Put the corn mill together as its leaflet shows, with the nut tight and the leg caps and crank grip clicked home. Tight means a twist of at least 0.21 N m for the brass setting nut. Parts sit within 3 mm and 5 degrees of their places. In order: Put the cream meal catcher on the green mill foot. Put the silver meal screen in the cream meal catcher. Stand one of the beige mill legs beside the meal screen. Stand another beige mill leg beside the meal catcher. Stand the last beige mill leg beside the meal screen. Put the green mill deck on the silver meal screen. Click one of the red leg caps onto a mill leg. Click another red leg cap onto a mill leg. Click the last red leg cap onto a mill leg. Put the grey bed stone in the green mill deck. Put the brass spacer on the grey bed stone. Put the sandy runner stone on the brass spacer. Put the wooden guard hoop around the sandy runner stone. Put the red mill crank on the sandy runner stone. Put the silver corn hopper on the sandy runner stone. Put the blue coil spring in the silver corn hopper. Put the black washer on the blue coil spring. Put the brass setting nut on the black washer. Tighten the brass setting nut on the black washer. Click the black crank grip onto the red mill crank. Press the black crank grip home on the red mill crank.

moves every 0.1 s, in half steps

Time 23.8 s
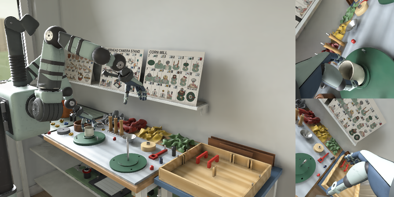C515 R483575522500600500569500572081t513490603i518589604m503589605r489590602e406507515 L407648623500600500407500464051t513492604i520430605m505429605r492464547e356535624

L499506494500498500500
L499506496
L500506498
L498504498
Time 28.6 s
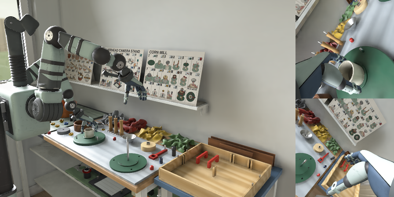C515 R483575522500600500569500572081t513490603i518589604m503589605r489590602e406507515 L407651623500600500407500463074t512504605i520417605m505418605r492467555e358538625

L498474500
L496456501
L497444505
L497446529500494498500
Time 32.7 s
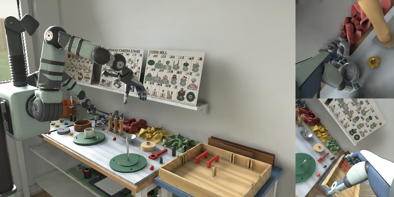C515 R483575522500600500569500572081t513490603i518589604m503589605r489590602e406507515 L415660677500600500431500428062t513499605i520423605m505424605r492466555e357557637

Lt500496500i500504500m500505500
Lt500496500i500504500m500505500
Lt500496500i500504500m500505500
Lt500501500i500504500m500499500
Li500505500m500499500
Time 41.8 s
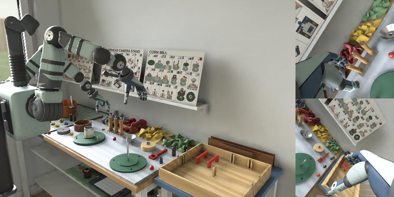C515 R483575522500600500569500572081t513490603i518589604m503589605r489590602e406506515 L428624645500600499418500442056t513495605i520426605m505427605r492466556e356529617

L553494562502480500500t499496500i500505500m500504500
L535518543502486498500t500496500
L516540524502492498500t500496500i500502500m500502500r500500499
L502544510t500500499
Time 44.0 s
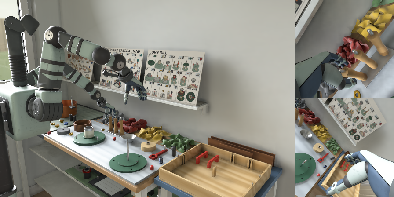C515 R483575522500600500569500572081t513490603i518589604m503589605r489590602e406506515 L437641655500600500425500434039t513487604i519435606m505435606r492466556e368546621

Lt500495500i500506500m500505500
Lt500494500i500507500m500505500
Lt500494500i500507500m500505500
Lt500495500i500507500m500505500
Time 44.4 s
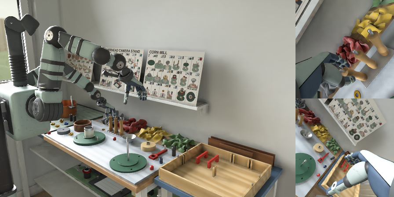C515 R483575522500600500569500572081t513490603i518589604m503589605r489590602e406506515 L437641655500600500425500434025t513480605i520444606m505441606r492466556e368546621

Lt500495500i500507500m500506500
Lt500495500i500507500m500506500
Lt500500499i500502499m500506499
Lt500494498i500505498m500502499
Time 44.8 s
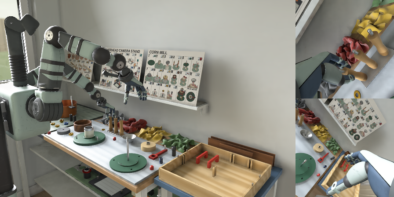C515 R483575522500600500569500572081t513490603i518589604m503589605r489590602e406506515 L437641655500600500425500434017t513478605i520449606m505447606r492466556e368546621

Lt501485495i499507497m500505497r500500498
Lt502476492i498511496m500508496
Lt503475491i498512496m500510495r500500497
Lt503477492
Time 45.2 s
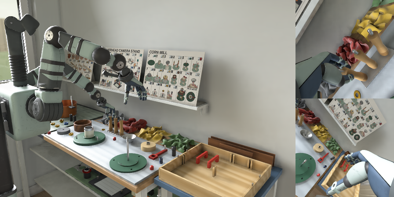C515 R483575522500600500569500572081t513490603i518589604m503589605r489590602e406506515 L437641655500600500425500434014t513475604i520451605m505447605r492466554e368546621

Lr500500498
Lr500500498
Lr500500498
L498496498
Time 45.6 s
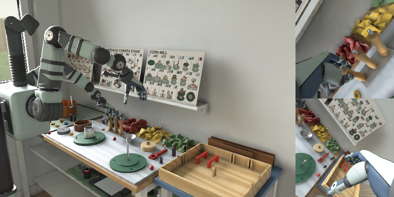C515 R483575522500600500569500572081t513490603i518589604m503589605r489590602e406506515 L437641655500600500425500434013t513475604i521452605m505446605r492466551e368546621

L498488498m499512495r500500498
L498478498
L496470501
L496462501500498500500r500499498
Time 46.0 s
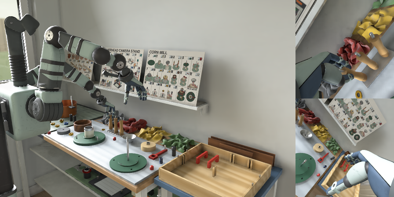C515 R483575522500600500569500572081t513490603i518589604m503589605r489590602e406506515 L437638654500600500425500434013t513475604i521452605m504446605r492466549e367543620

L498452500
L491452495500500500500
L476460490500502500500
L463474484500504500500r500499499
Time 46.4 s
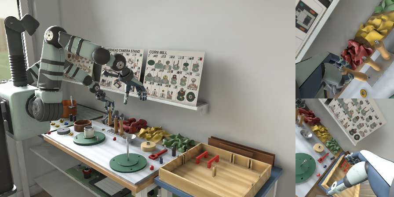C515 R483575522500600500569500572081t513490603i518589604m503589605r489590602e406506515 L435629654500600500425500434013t513475604i521452605m504446605r492465548e363537618

L454488479500504498500
L448498478500504498500
L445500477500504500500
L445500477500506502500
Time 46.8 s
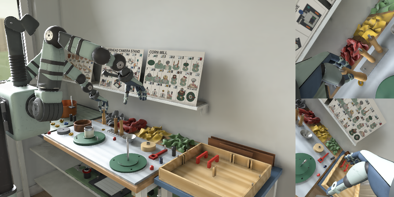C515 R483575522500600500569500572081t513490603i518589604m503589605r489590602e406506515 L426627649501600500423501436013t513475604i521452605m504446605r492464547e357531618

L447498474500506500500
L449498474500504500500
L447498476500504500500
L452504479500504500500
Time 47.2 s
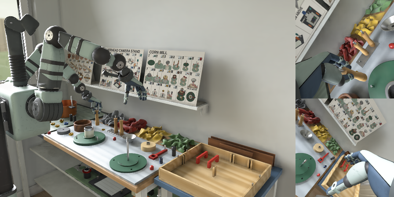C515 R483575522500600500569500572081t513490603i518589604m503589605r489590602e406506515 L415627644501600500421501439013t513475604i521452605m504446605r492464547e350526618

L463512484e482498513
L478516489498502500500
L489518496
L496514499
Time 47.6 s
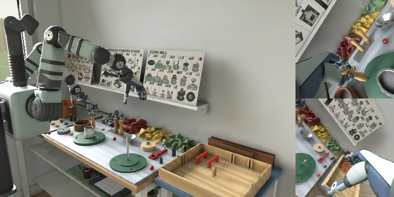C515 R483575522500600500569500572081t513490603i518589604m503589605r489590602e406506515 L410630642501600500420500440013t513474604i521452605m504446605r492464547e348526620

hold
L498500498502500500500
hold
hold
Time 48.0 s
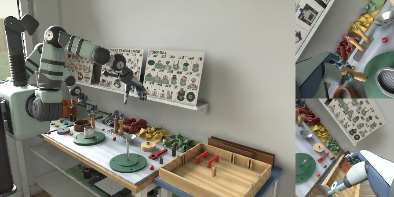C515 R483575522500600500569500572081t513490603i518589604m503589605r489590602e406506515 L410631642500600500420501440013t513474604i521452605m504446605r492464547e349526620

hold
hold
L500500498t504478492
L500502498
L500502498i496511495
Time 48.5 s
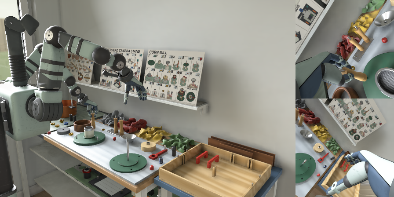C515 R483575522500600500569500572081t513490603i518589604m503589605r489590602e406506515 L411632642500600500420501440012t514474604i521452605m504447605r492464547e349527620

L500504498
hold
L498504498
hold
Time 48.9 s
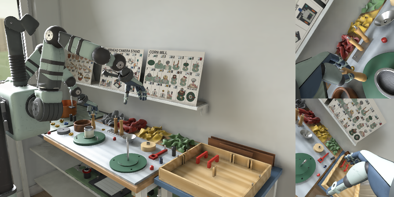C515 R483575522500600500569500572081t513490603i518589604m503589605r489590602e406506515 L411633642500600500420501440013t514475604i519452605m504447605r492464547e350527620

L498504498
L498504498t501478492i499511496
L498504498
L496504499
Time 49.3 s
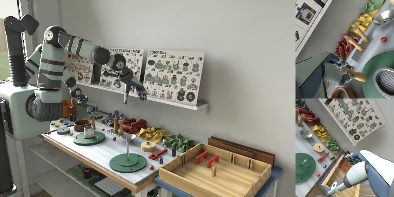C515 R483575522500600500569500572081t513490603i518589604m503589605r489590602e406506515 L411634641500600500420501440012t515474604i520452605m504447605r492464547e350528621

L496506499
L498506500
L498506500t500478492
L498506498
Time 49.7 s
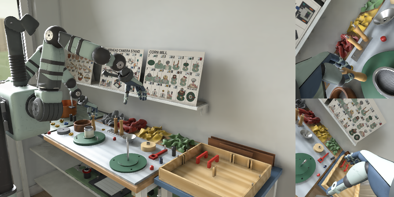C515 R483575522500600500569500572081t513490603i518589604m503589605r489590602e406506515 L411635641500600500420501440012t514474604i520452605m504447605r492464547e351529621

L496508499
L498508498
L498508498
L498506498
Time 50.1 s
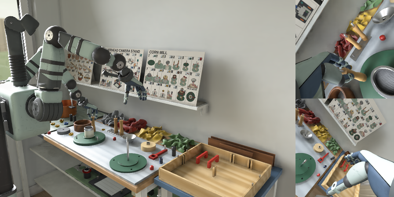C515 R483575522500600500569500572081t513490603i518589604m503589605r489590602e406506515 L411637641500600500420500440012t514475604i520452605m504447605r492464547e352530622

L498504500
L498504500t499478492
hold
L498502498
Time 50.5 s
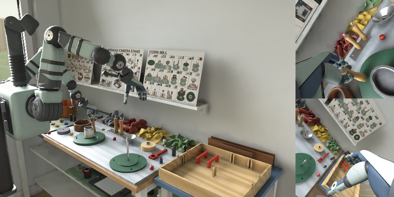C515 R483575522500600500569500572081t513490603i518589604m503589605r489590602e406506515 L411638641500600500420501440012t512475604i520453605m504447605r492464547e353531622

L498502500
L496504501
hold
L496502499
L498504498
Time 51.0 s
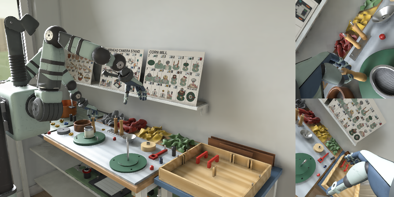C515 R483575522500600500569500572081t513490603i518589604m503589605r489590602e406506515 L411639641501600500420501440012t511474604i520453605m504446605r492464547e353531623

L498504500
L498498500
L496498501t503478492i498508497m501513494
hold
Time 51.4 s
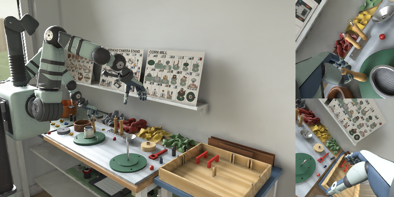C515 R483575522500600500569500572081t513490603i518589604m503589605r489590602e406506515 L411639641500600500420501440012t511474604i520453605m505446605r492464547e353531622

hold
hold
hold
Lt503482494i499506498m498510496
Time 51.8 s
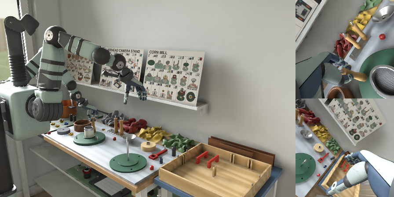C515 R483575522500600500569500572081t513490603i518589604m503589605r489590602e406506515 L411639641500600500420501440012t511474604i519453605m507446605r492464547e353531622

Lt501493498i500502499m499504498
Lt500501500i500499500m501500500
Lm501500500
Lt500501500m500499500
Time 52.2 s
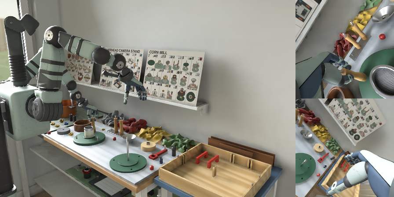C515 R483575522500600500569500572081t513490603i518589604m503589605r489590602e406506515 L411639641500600500420501440015t511476604i519452605m507445606r492464547e353531622

L498500498i500499500m500499500
Lt500502500i500497500m500497500
Lt501506500i500491500m500494500r500501502
Lt501509500i500486500m499492500r500501504
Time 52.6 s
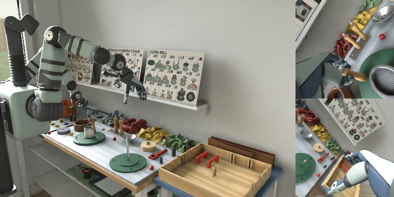C515 R483575522500600500569500572081t513490603i518589604m503589605r489590602e406506515 L411639641500600500420501440024t512480604i519447605m507440606r492465548e353531622

Lt501510500i500486500m499491500r500502506
Lt501506500r500501505
Lm499498500r500501504
Lr500500503
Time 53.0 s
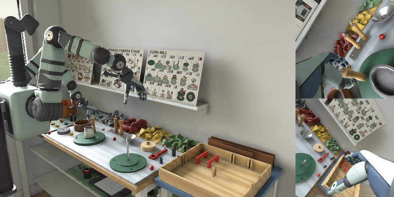C515 R483575522500600500569500572081t513490603i518589604m503589605r489590602e406506515 L411639641500600500420501440040t513487604i519435605m506434606r492466554e353531622

hold
hold
Li501500500
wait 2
L496488501
L496476501
L496460499
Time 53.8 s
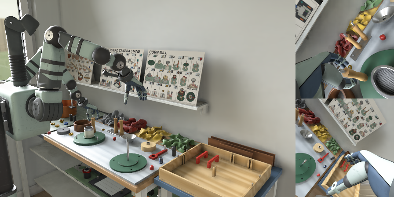C515 R483575522500600500569500572081t513490603i518589604m503589605r489590602e406506515 L411637641500600500420501440040t513488604i520435605m505434606r492466555e352530622

L500446498
L506436501
L517434503
L541454505500504500500
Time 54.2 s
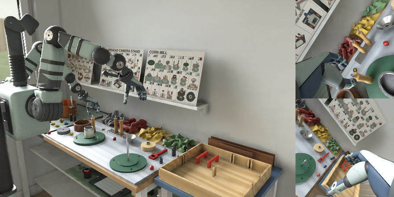C515 R483575522500600500569500572081t513490603i518589604m503589605r489590602e406506515 L412625642500600500420501440040t513488604i520435605m505434606r492466555e347523617

L568478505500506500500
L580496507498506500500
L583500509500506500500
L580500507500506500500
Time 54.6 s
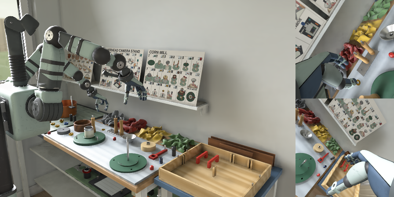C515 R483575522500600500569500572081t513490603i518589604m503589605r489590602e406506515 L428622643500600500417500444040t513488604i520435605m505434606r492466555e355527616

L578500505500506500500
L574506506500506498500
L570516507
L543530505
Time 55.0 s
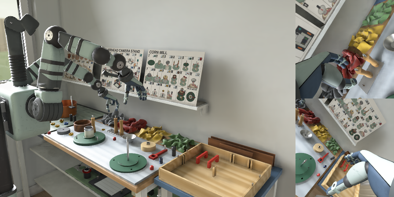C515 R483575522500600500569500572081t513490603i518589604m503589605r489590602e406506515 L444624644500600499415500447040t513488604i520435605m505434606r492466555e365537615

L517542503502502500500
L500540502
L496530501
L496514499
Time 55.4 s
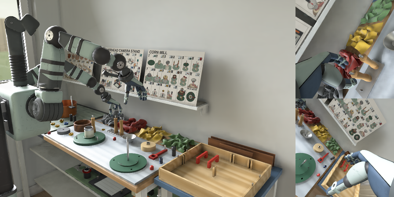C515 R483575522500600500569500572081t513490603i518589604m503589605r489590602e406506515 L447632645500600500415500448040t513488604i520435605m505434606r492466555e369542616

hold
L498500498
hold
Lt500499500m500501499
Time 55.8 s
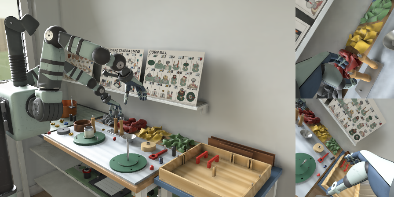C515 R483575522500600500569500572081t513490603i518589604m503589605r489590602e406506515 L447633645500600500415500448040t513488604i520435605m505434606r492466555e370543616

L496504501
L496510501t500498500i500502500m500502500
L498518500t500496500m500502500
L500522500t500490498i499505499m500505499r500500498
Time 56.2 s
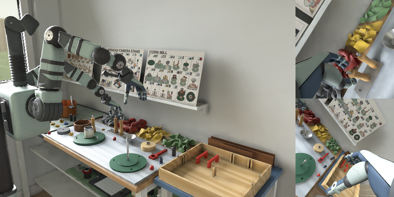C515 R483575522500600500569500572081t513490603i518589604m503589605r489590602e406506515 L447635645500600500415500448037t513486605i520436605m505436605r492466555e370544617

L498526500t500498500i500502500m500502500r500500501
L496526501t500495500i499503500m500503500r500500499
L496520503t500503501i500500501m500500501r500500501
L496514501
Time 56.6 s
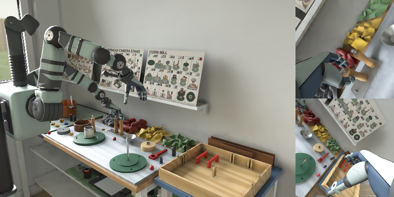C515 R483575522500600500569500572081t513490603i518589604m503589605r489590602e406506515 L447640645500600500415500448029t513481604i520439605m505439605r492466555e372548617

L496506501m500499500
Lt500501500
hold
L498498500
Lt500498500i500503500m500502500
Lt500495500i500506500m500505500
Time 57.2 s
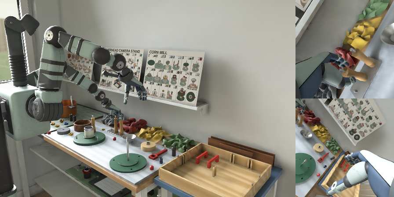C515 R483575522500600500569500572081t513490603i518589604m503589605r489590602e406506515 L447641645500600500415500448031t513483605i520439606m505439605r492466555e372548617

Lt500495500i500507500
Lt500495500i500507500m500505500
Lt500495500m500505500
Lm500505500
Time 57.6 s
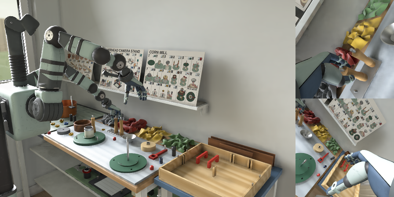C515 R483575522500600500569500572081t513490603i518589604m503589605r489590602e406506515 L447641645500600500415500448019t513477605i520447606m505445605r492466555e372548617

Lt500494498i500505498m500502499
Lt502482494i499511496m500507497r500500498
Lt503474489i498514494m499510494
Lt503476490i497513495m499510495r500500497
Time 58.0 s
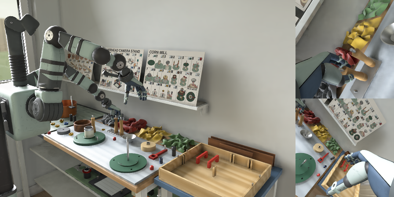C515 R483575522500600500569500572081t513490603i518589604m503589605r489590602e406506515 L447641645500600500415500448015t513475604i521449605m505446605r492466554e372548617

Lt503475490i497514495m499512495
Lt503473488i497516494m500513494r500500498
Lr500500498
Lt503476490i497514495m500512495r500500498
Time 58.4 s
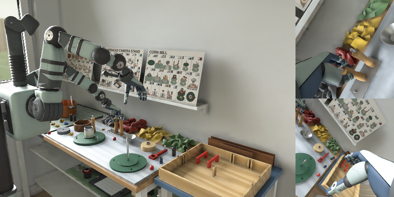C515 R483575522500600500569500572081t513490603i518589604m503589605r489590602e406506515 L447641645500600500415500448013t513474604i521449605m505446604r492466551e372548617

L496490501t503479492i497512496m500511496r500500498
L496478501t502481493i497511496m500509497r500500498
L496464501t502484494i498510496m500508497r500500498
L496454501t502486496i498509497m500507498r500499498
